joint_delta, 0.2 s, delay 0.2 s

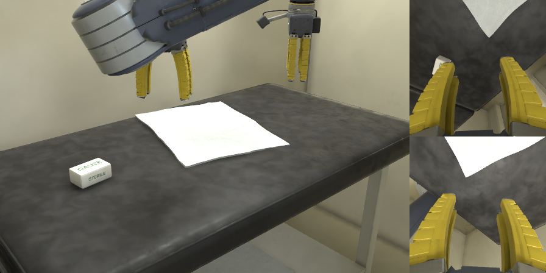R joints 70 9 -86 91 106 -111 61, 543 57 184, 1 -1 -100, 83 -56 1, 73. L joints 37 56 -39 106 107 -122 41, 520 426 186, 1 0 -100, -58 -81 -1, 73. Camera -363 757 474, 83 -40 -38, -44 -90 0

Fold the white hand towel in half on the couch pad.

R434457510450418512275485 L444425523489413503169485
